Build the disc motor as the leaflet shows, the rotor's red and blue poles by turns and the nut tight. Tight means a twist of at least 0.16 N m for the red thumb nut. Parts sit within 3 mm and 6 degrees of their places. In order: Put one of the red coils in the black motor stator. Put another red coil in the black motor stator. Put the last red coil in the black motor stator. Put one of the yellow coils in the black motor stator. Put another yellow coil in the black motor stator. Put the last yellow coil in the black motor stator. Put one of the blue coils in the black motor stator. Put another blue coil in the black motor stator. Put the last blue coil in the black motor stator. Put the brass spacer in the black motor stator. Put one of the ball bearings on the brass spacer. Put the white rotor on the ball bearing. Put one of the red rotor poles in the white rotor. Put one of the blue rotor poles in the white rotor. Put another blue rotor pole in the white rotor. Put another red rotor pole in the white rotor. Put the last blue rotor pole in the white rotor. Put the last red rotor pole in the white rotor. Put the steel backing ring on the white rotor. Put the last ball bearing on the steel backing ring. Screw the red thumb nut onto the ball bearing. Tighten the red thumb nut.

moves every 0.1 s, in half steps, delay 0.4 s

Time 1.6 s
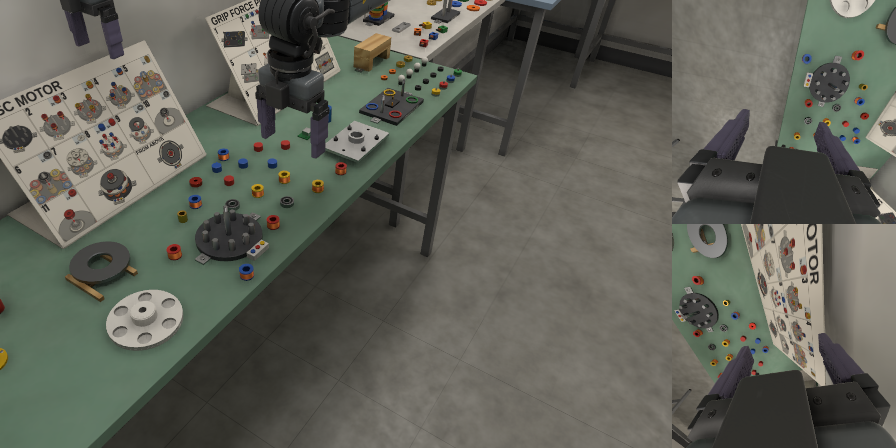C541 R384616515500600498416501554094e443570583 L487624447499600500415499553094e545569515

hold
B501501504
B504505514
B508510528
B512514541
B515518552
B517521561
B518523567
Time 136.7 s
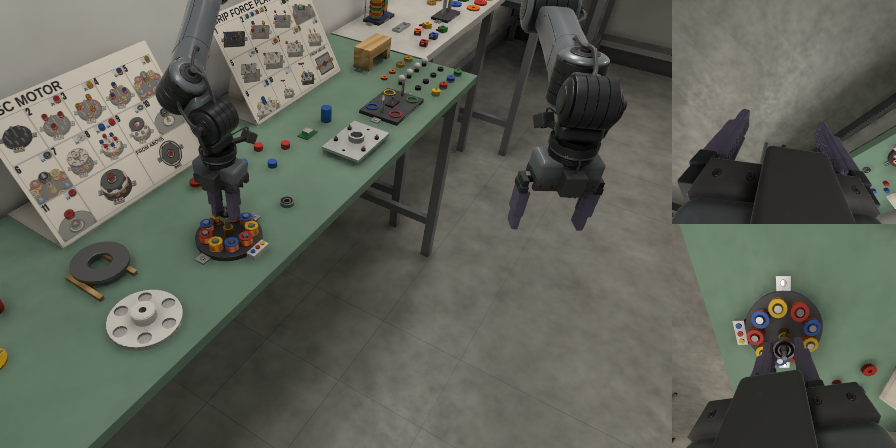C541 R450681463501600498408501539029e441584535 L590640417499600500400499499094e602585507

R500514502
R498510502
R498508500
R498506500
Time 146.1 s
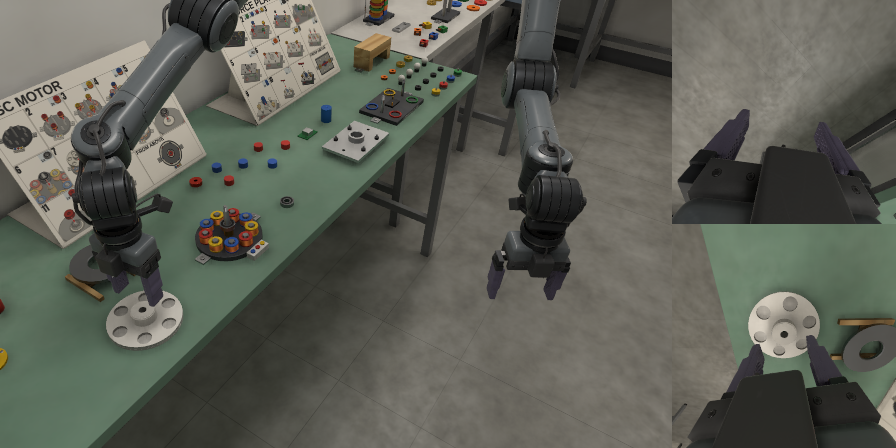C541 R421680407501600498408501538062e447586480 L590684417499600500400499499094e602627507

R500516500e494526500 L500516500e500532500
hold
hold
hold
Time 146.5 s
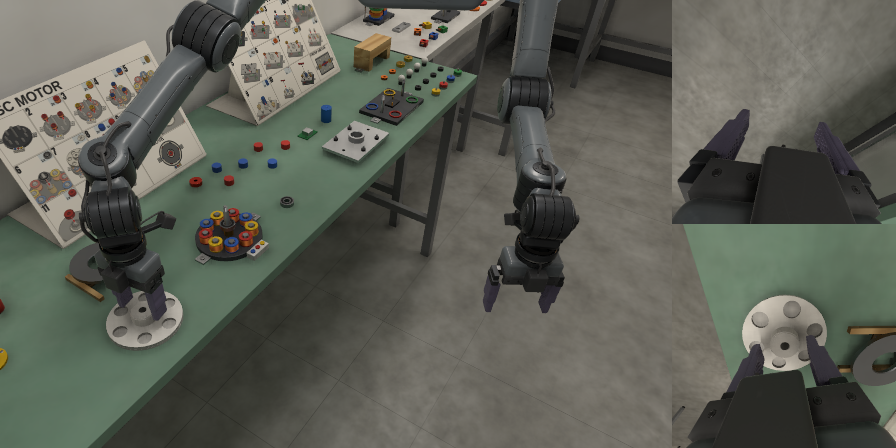C541 R421689407501600498408501538062e447595480 L591692417499600500400499499094e602636507

hold
hold
R498506500
R498510500e500510504
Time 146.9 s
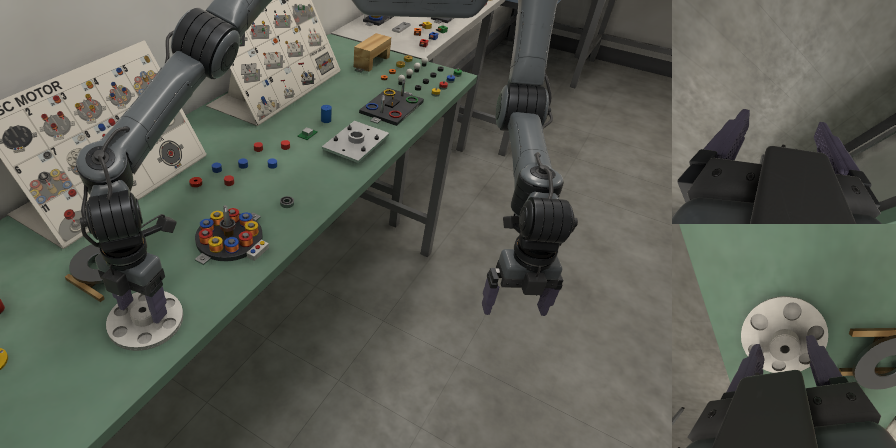C541 R421689407501600498408501538062e447597480 L590693417499600500400499499094e602638507

R500510500
R500508500e500514506
R500504500
hold
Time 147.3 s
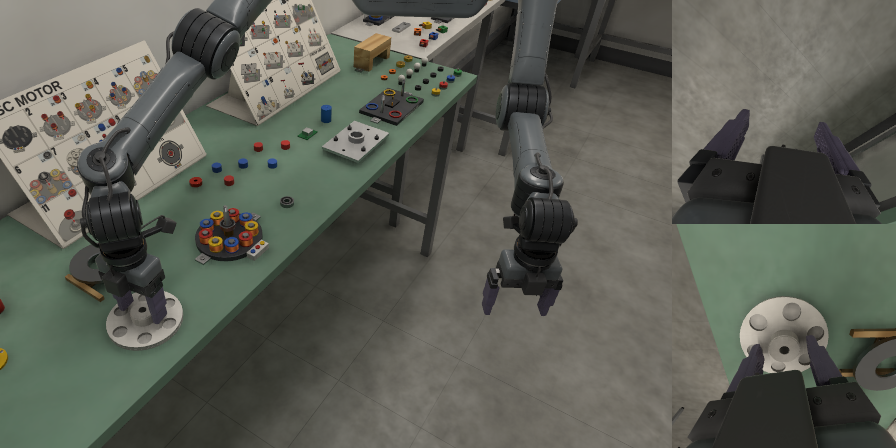C541 R421690407501600498408501538062e447597480 L590693417499600499400499499094e602638507

hold
R500500500500500500474
hold
hold
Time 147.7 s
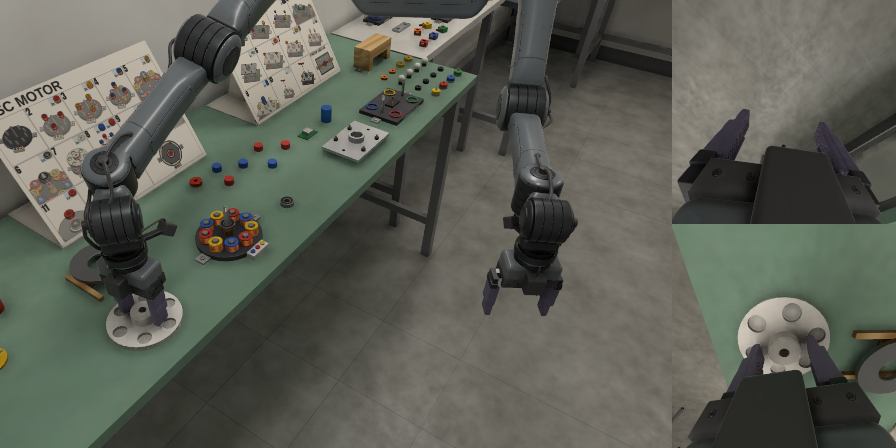C541 R421691407501600498408501538062e447599481 L590693417499600500400499499094e602638507

hold
hold
hold
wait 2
R500496500500500500490e502496502 L500498500e500492500
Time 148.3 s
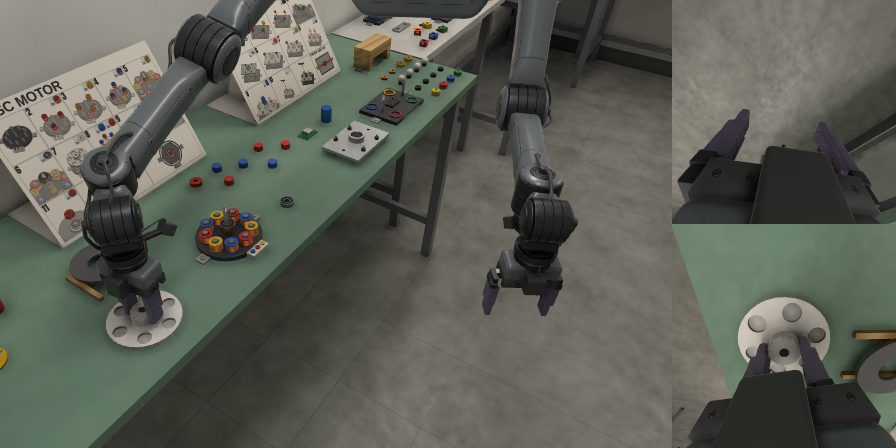C541 R421691407501600498408501538043e447599481 L591693417499600500400499499094e602638507

R500486500e502486502 L500486500e500482500
R500470498e500472500 L500472500e500470500
R500458498e498462500 L498458498e500462500
R500446498e496456500 L498448498e500458500
R498448500e496456500 L500450500e500458500
R498452500e498458500 L500456500e500458500
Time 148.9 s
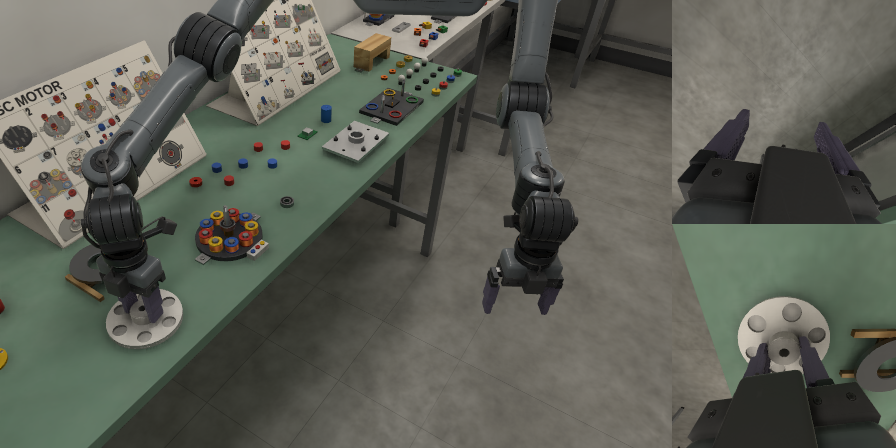C541 R421689407501600498408501538043e447596481 L591691417499600500400499499094e602635507

R500458500e500458500 L500462500e500458500
R500460500e500458500 L500460500e500458500
R500460500e500458500 L500460500e500458500
R500458500e500458500 L500460500e500458500
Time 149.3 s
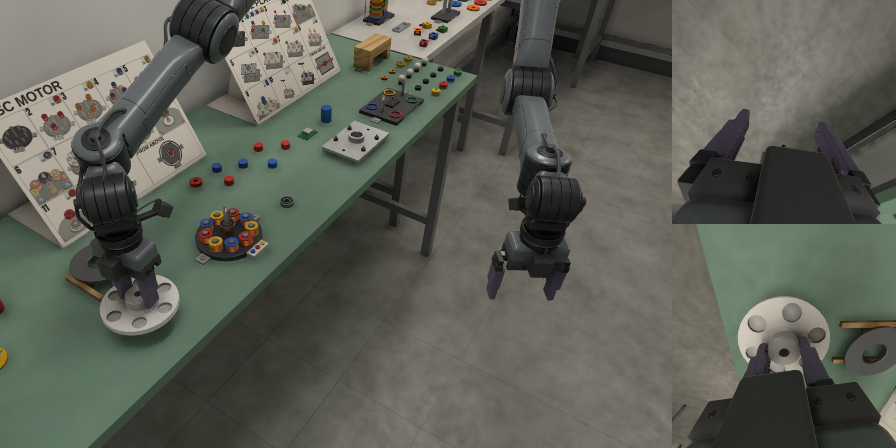C541 R420678407501600498408501538043e446587481 L590680417499600499400499499094e602625507

R500458500e500458500 L500460500e500458500
R500466498e502460500 L500468500e500458500
R500482500e504472498 L500484500
L500496500
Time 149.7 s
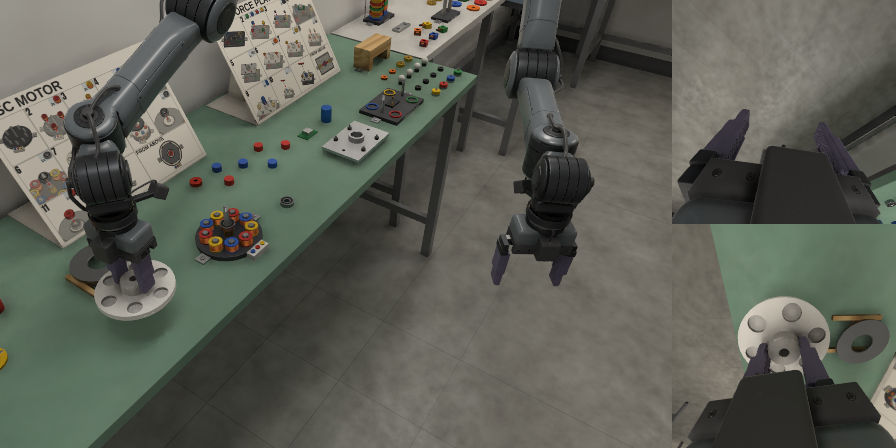C541 R420669407501600498408501538043e446577481 L590671417499600500400499499094e602616507

hold
hold
hold
hold
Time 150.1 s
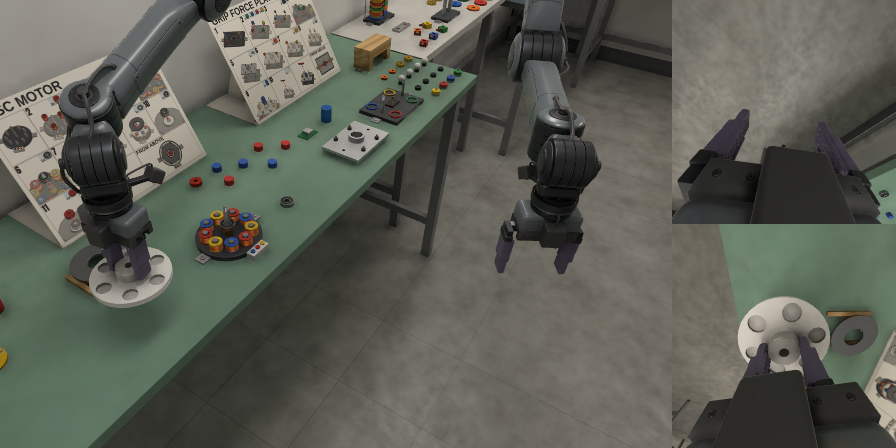C541 R421664407501600498408501538043e447571481 L591665417499600500400499499094e602610507

R507500512e493524518
R514500525500498500500e488550537
R519502543500496500500
R525502555500496500500
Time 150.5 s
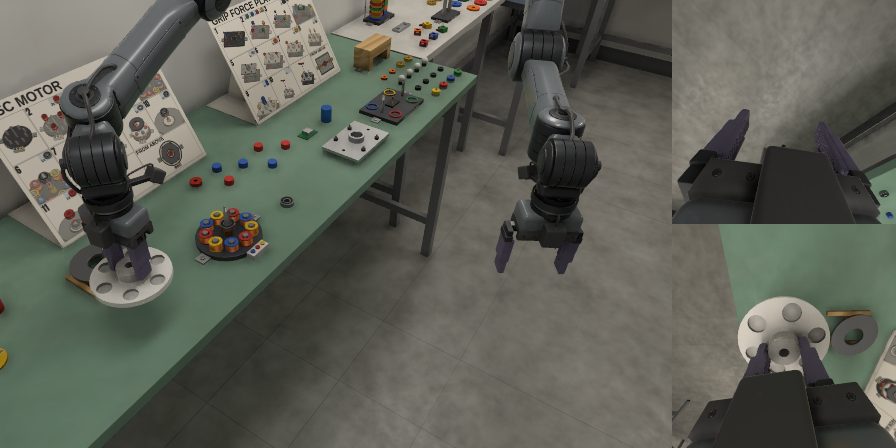C541 R421664407501600498408501538043e447571481 L590665417499600500400499499094e602610507

R530502562500494498500
R532502564502494498500
R525500551
R520496527500496500500e521534521
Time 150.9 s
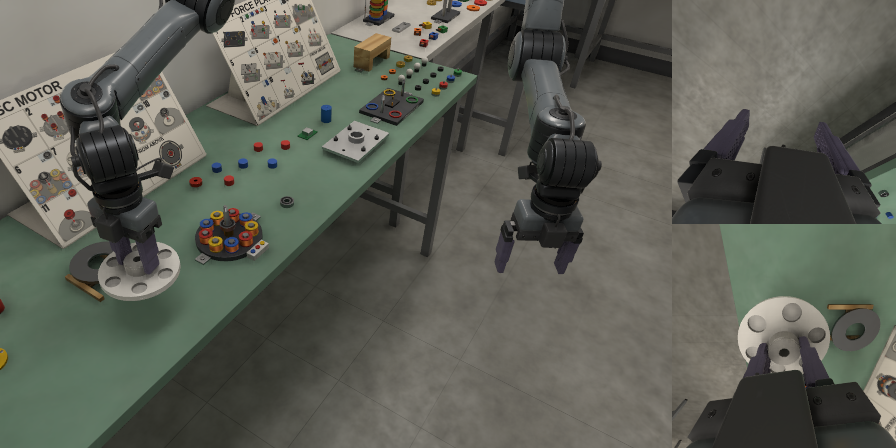C541 R424664414500600498407501537043e444584491 L591665417499600500400499499094e602610507

R515496519e553550519
R514502527e569554518
R512506533502500500500e561542518
R505502522
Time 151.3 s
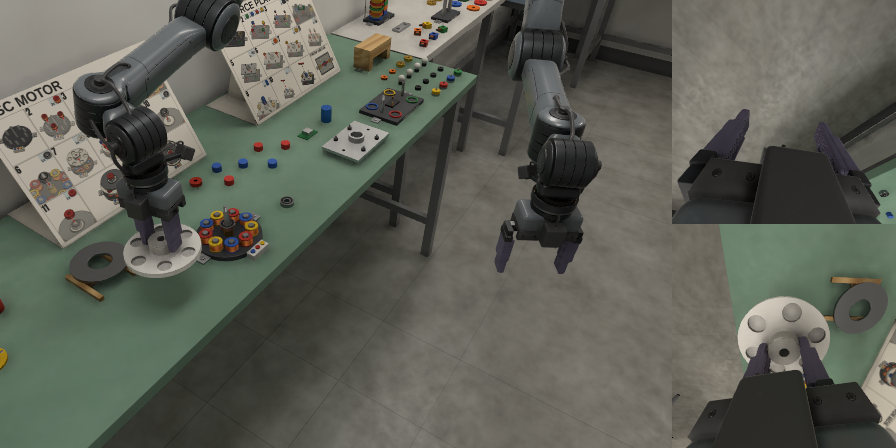C541 R430664426500600498406501533043e446594500 L591665417499600500400499499094e602610507

hold
R500498500
hold
hold
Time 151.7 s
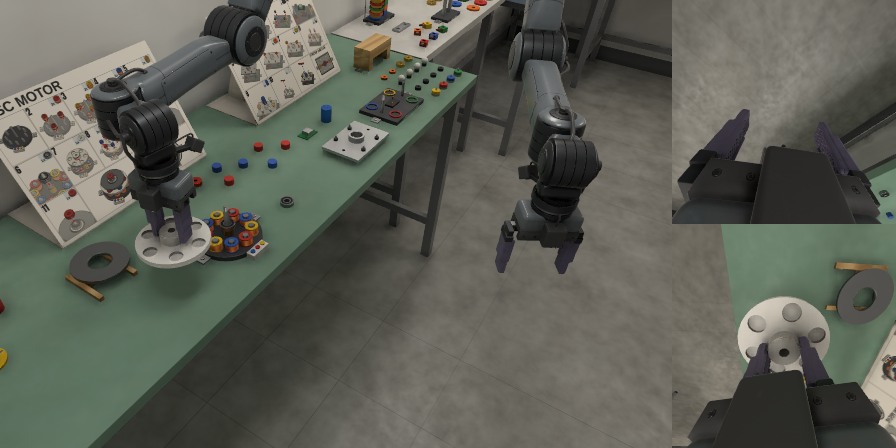C541 R433664431501600498405502532043e458603503 L591665417499600500400499499094e602610507

R498500498 L500496500
R498500498e496496506 L500490500e500494500
Re491488511 L500486500e500484500
Re485480515 L500480500e500476500
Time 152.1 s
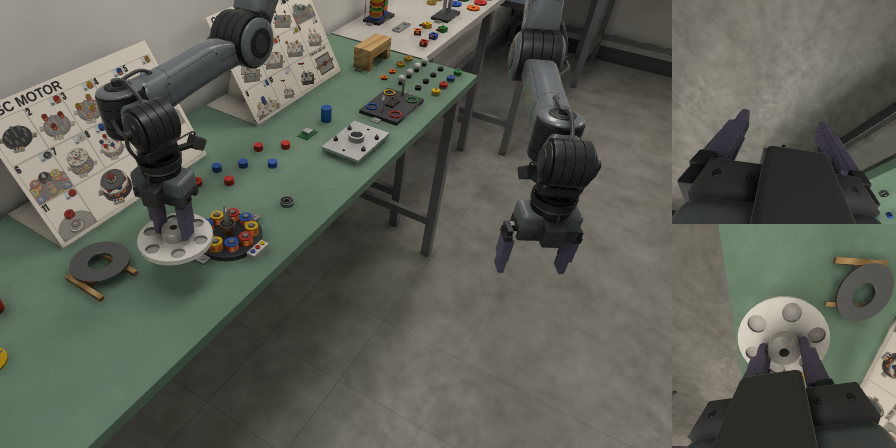C541 R433664432501600498405501532043e459603503 L591665417499600500400499499094e602610507

Re483476515 L500474498e500472500
R500500500e483470515 L500468498e500468500
Re483466515 L500464500e500464500
Re485462513 L500462500e500460500
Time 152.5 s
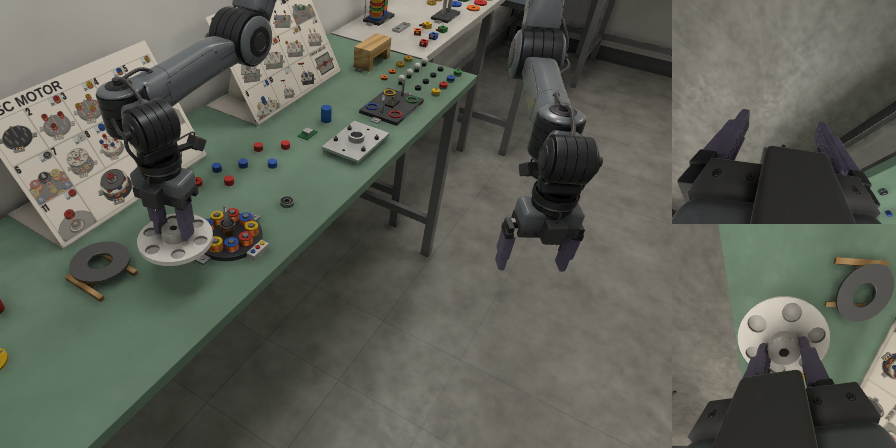C541 R433664431501600498405501532043e456601505 L591663417499600500400499499094e602607507

Re487460509 L498462500e500460500
Re488458507 L500460500e500460500
Re492460504 L500460500e500460500
Re494462502 L500464500e500464500
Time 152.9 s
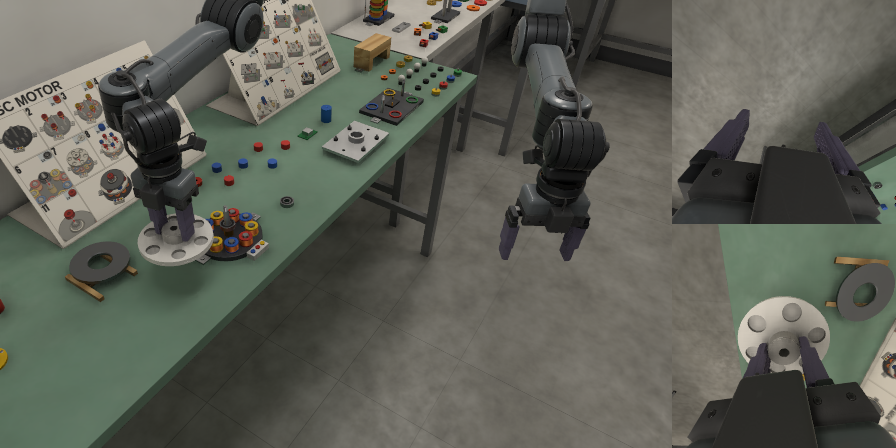C541 R433664432501600498405501532043e453593508 L591655417499600499400499499094e602599507

Re496466500 L500468500e500468500
Re498470498 L500472500e500472500
R500496498e500476498 L500478500e500478500
R500496500 L500486500
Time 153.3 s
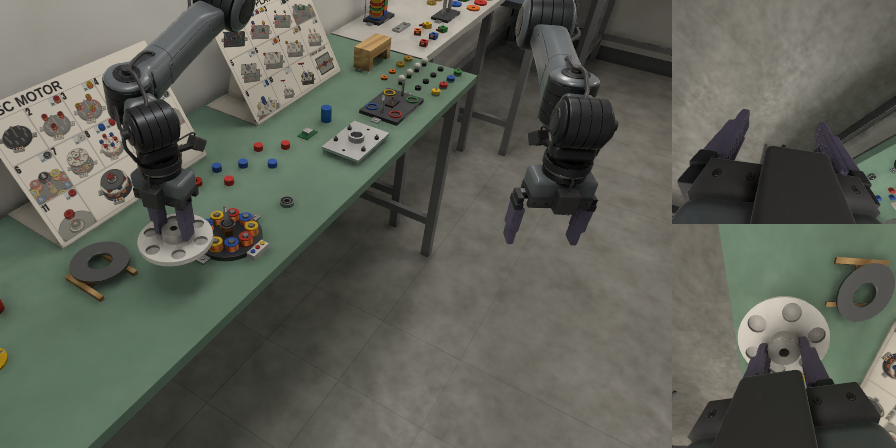C541 R433664432501600498405501532043e451584509 L591646417499600500400499499094e602590507

Re500490498 L500492500e500492500
hold
hold
hold
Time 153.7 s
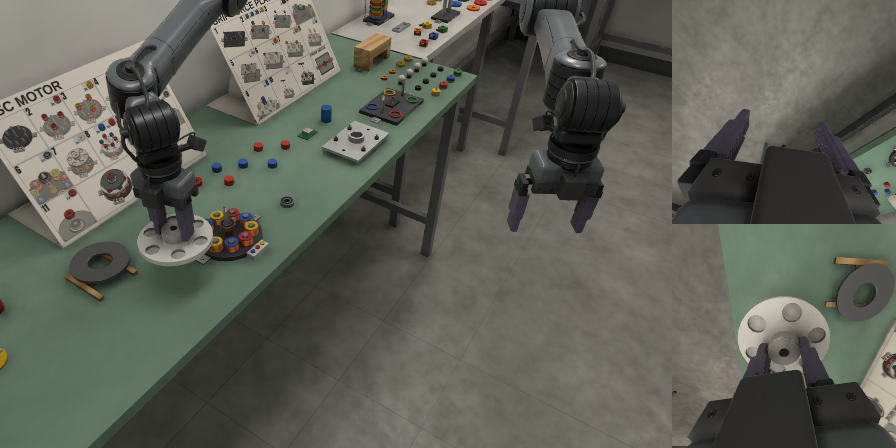C541 R433664431501600498405501532043e450579509 L591641417499600499400499499094e602586507

hold
R505498512500498500500
R509500523500496500500
R516500537500494500500
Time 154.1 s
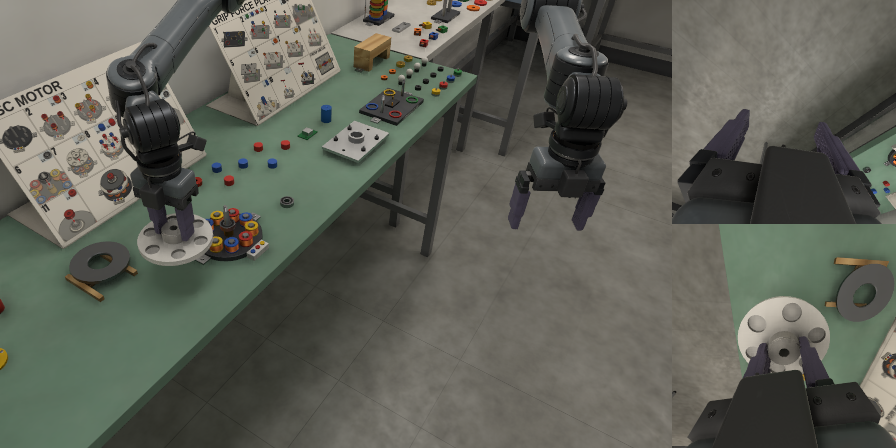C541 R433664432501600498405501532043e450578508 L591640417499600500400499499094e602585507

R523498547500494500500
R527498554500494500500
R532498560502492500500
R534498562502492498500
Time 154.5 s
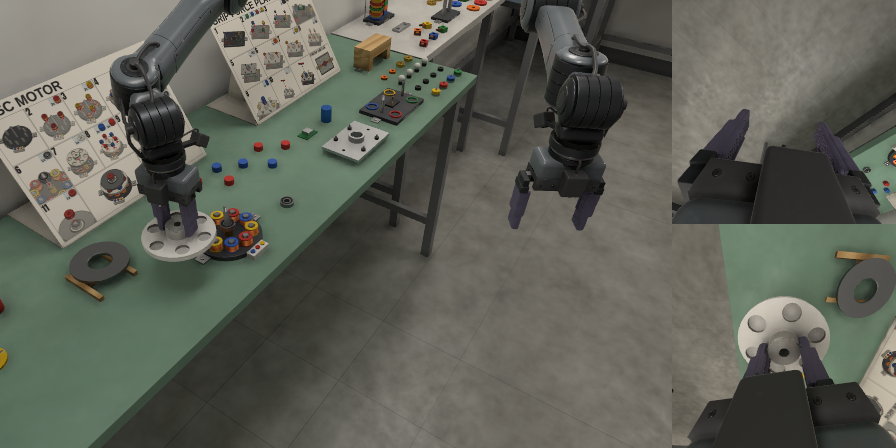C541 R435664436500600498404501530043e451581514 L591640417499600500400499499094e602585507

R532500562500492498500
R530502560500492500500
R530502556500492500500
R525508545500494500500
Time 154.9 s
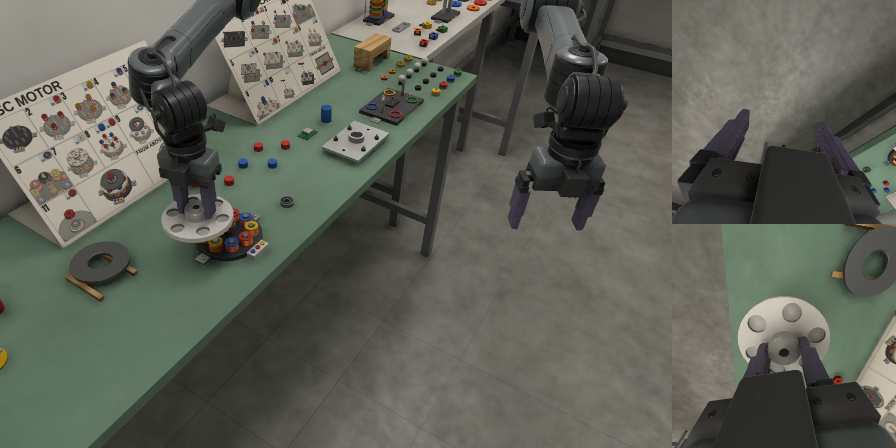C541 R442664449501600498403501524043e455588526 L591640417499600500400499499094e602585507

R518514533502496500500
R509516517
R502516506
R498510500
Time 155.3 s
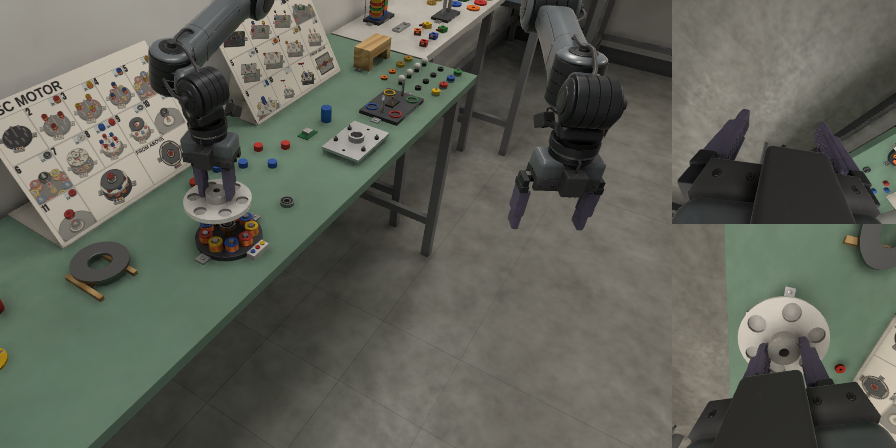C541 R449665462501600498402501519043e459592538 L591640417499600500400499499094e602585507

R500504500
R500500500
hold
hold
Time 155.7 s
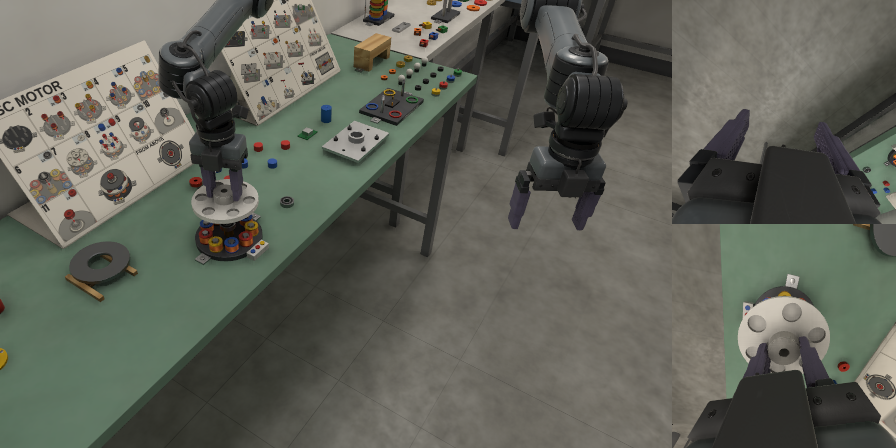C541 R450668464501600499402501518043e458592541 L591640417499600500400499499094e602585507

hold
R498502498
R498504496
R498506496
R500508498
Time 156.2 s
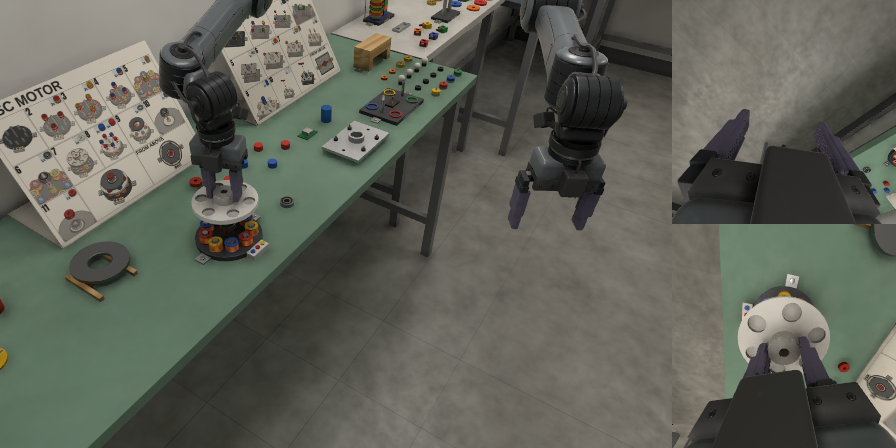C541 R450668464501600499402501518043e458592541 L591640417499600500400499499094e602585507

R500510500
R500512500
hold
hold
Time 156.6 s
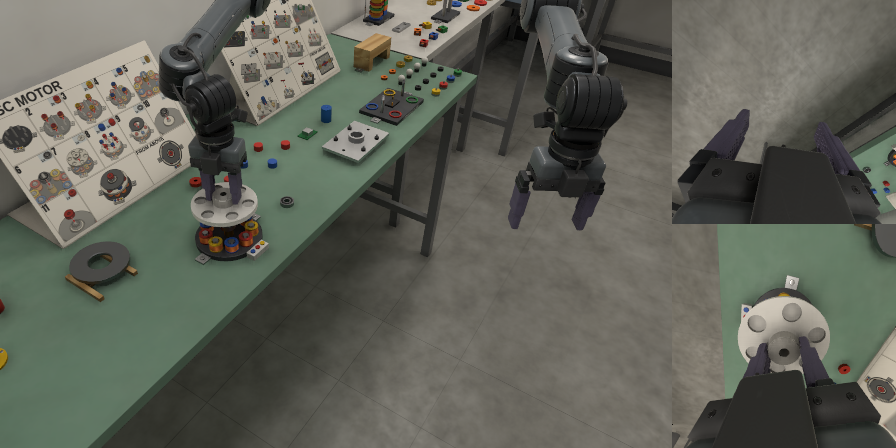C541 R449670464501600499402501518043e457592541 L591640417499600500400499499094e602585507

hold
R500504500
R500508500
R500508500
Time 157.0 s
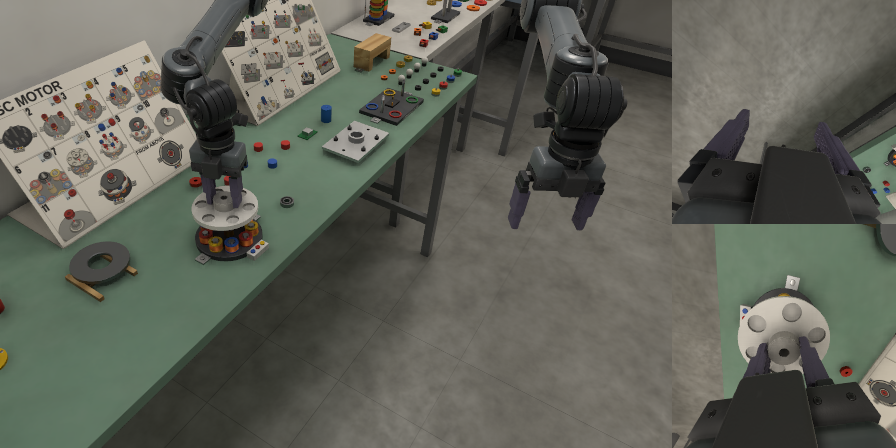C541 R450672464501600499402501518043e456591541 L591640417499600500400499499094e602585507

R500508500
R500510500
R500510500
R500508498
R500508498
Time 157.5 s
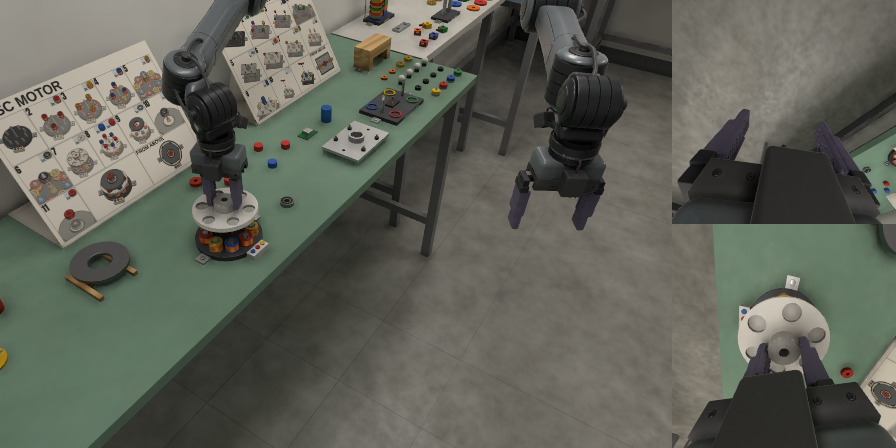C541 R450673464501600499402501518043e455591541 L591640417499600500400499499094e602585507

hold
hold
hold
R500504500
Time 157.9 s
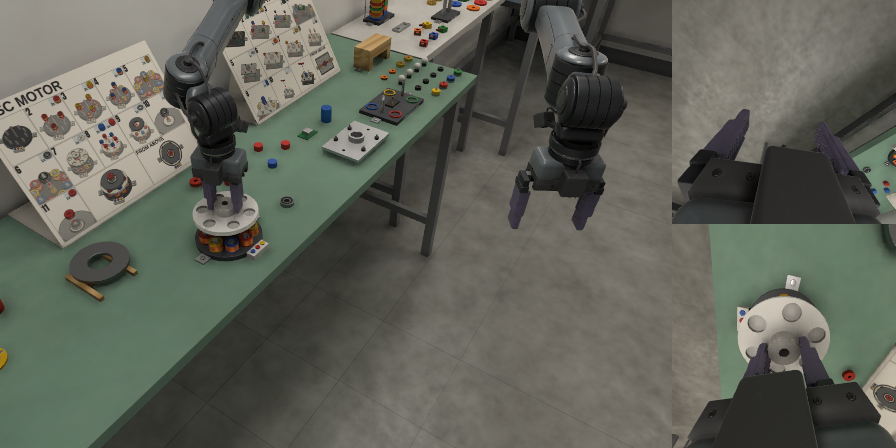C541 R450676463501600499402501518043e454591541 L591640417499600500400499499094e602585507

R500510500
R498512500
R498512500
R500510500
R500510500
